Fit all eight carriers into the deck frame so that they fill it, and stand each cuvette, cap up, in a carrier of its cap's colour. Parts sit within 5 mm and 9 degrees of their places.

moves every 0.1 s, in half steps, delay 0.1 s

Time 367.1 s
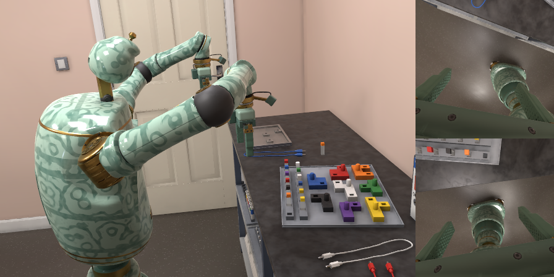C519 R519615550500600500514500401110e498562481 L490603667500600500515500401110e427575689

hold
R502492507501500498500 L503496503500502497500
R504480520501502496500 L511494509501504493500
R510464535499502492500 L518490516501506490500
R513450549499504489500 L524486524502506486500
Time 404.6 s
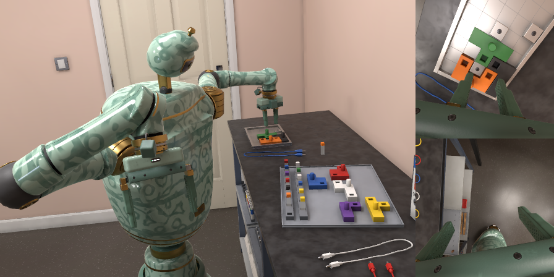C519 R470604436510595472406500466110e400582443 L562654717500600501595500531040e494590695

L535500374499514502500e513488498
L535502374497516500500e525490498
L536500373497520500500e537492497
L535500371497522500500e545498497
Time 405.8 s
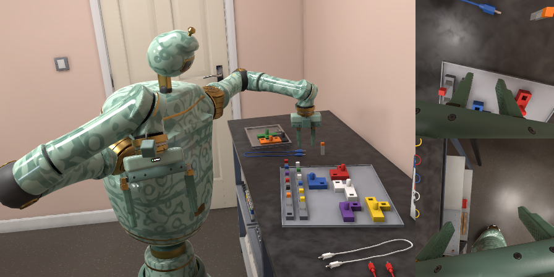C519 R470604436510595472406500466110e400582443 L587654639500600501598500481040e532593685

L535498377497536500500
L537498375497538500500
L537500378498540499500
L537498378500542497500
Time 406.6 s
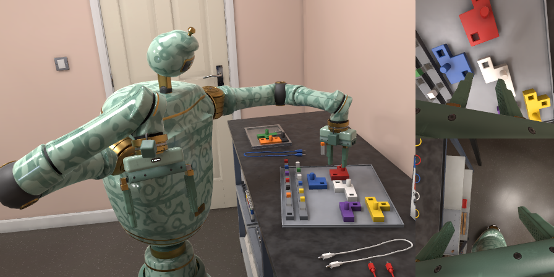C519 R470604436510595472406500466110e400582443 L604654584499600500566501425040e565602648

L538498377500552497500
L538498377497554497500
L536500385497552497500
L535504393498550496500
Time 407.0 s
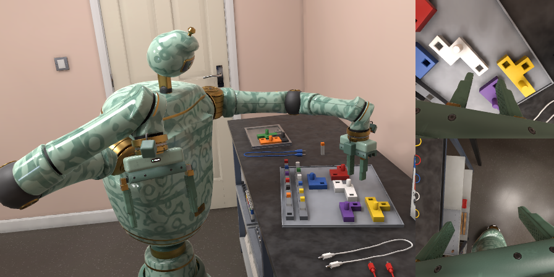C519 R470604436510595472406500466110e400582443 L611654562499600500538501407040e571605622

L530512410500542497500
L523522430500534497500
L517528453498524496500
L510528477498512496500
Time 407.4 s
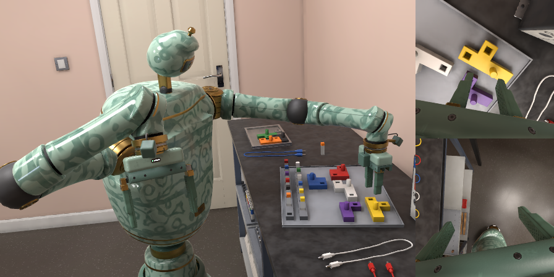C519 R470604436510595472406500466110e400583443 L615658546499600500513501401040e570607602

L507522492
L504510501498502499500
hold
hold
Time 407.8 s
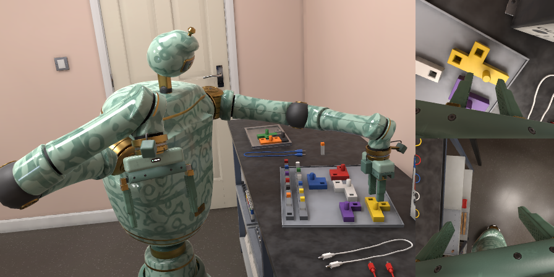C519 R470604436510595472406500466110e400583443 L616661545500600500510500401040e569608600

hold
hold
L500506497500498500500
L502512494
L501520496
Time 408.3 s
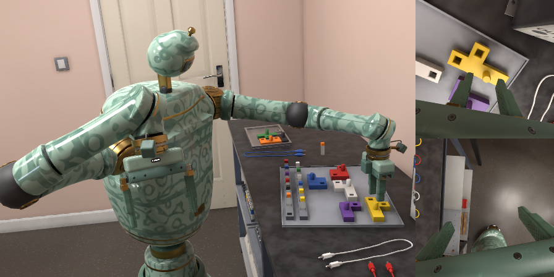C519 R470604436510595472406500466110e400583443 L616662544500600500511500401040e569609599

L500526497
L500530500
L499530502
L499520502
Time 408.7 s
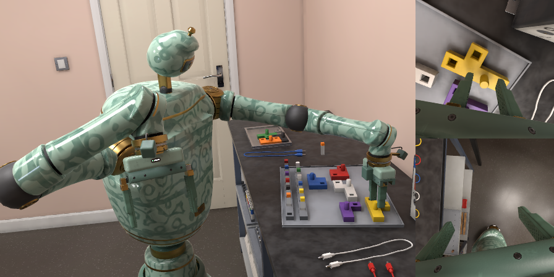C519 R470604436510595472406500466110e400583443 L616668544500600500511500401040e568611598

L500510500500500500460
hold
hold
hold
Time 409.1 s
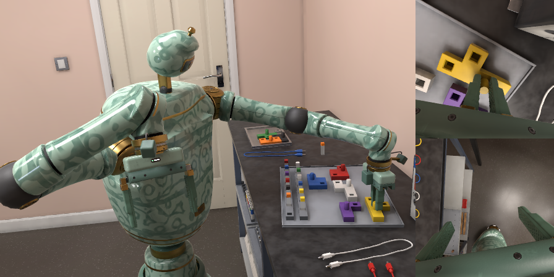C519 R470604436510595472406500466110e400583443 L616670544500600500511500401015e568612597

L499496502
L499480502
L500456503
L496426510
L491410526
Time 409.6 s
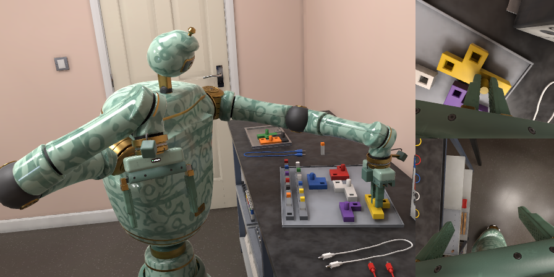C519 R470604436510595472406500466110e400583443 L616664544500600500511500401015e569608600

L478426565e521466589
L466458603502498501500
L458482628
L456494634
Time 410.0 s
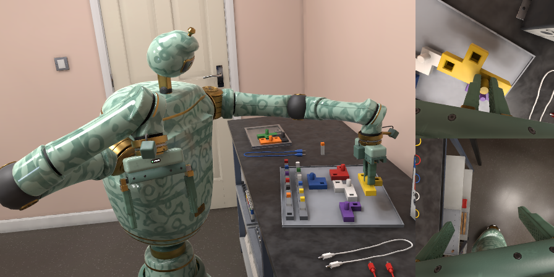C519 R470604436510595472406500466110e400583443 L611651559502600499512499401015e571604624

L454500632502498504500
L453500634
L453500631
L453500634502498501500
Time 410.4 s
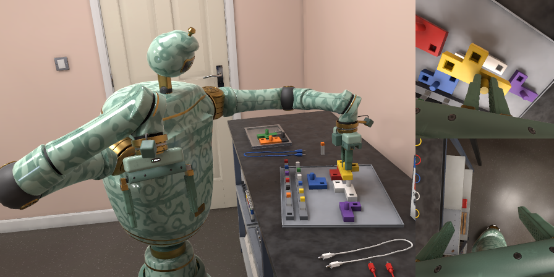C519 R470604436510595472406500466110e400583443 L602651586501600500513499401015e564603651

L451500632502496501500
L451500630500496503500
L450500628500496503500
L450500628
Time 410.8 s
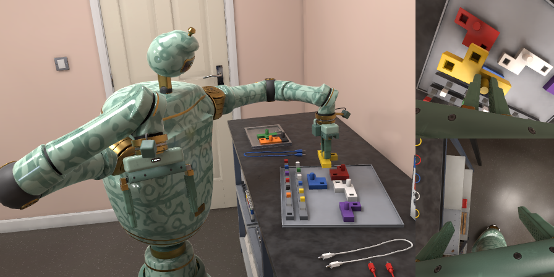C519 R470604436510595472406500466110e400583443 L592651613501600499515499401015e547598674

L448500630502496501500
L447500629502496501500
L445498627502496501500
L447498626502496501500e388468543
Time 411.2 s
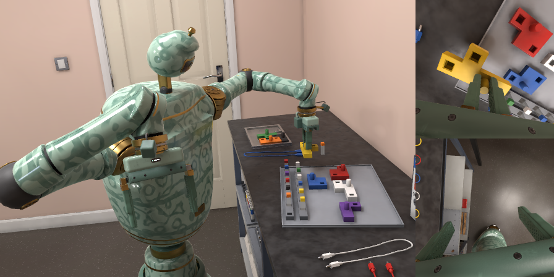C519 R470604436510595472406500466110e400583443 L581651639500600500518500402015e524588689

L447498626502494501500e385476535
L445500624500494500500e390484523
L442500625500494500500e392488515
L442498625e397496509
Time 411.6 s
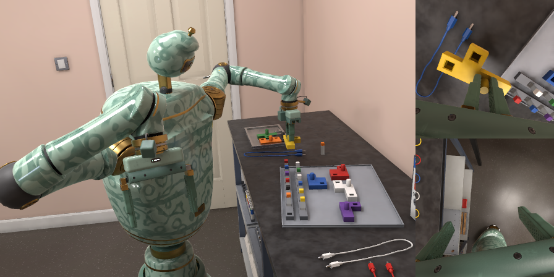C519 R470604436510595472406500466110e400583443 L569651665500600500521500402015e500584694

L442498622502494501500e411502502
L442500622503494500500e418504497
L441500623503494500500e427510495
L439498622502494501500e440514493
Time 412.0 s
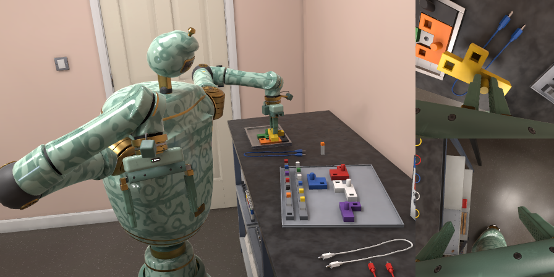C519 R470604436510595472406500466110e400583443 L556651691500600500525500403015e483586694

L442502619502494501500e453518493
L446508612503494500500e467522495
L459526587503494500500
L471546557
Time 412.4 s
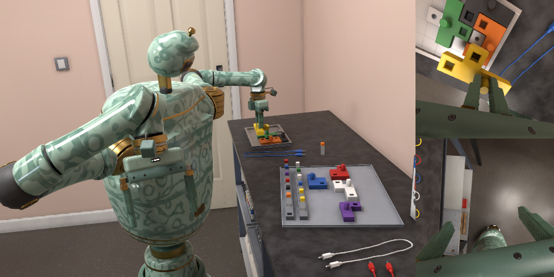C519 R470604436510595472406500466110e400583443 L543652714500600500529500404015e475590693

L488548529
R500500500 L499538510
L502524501
L501510498
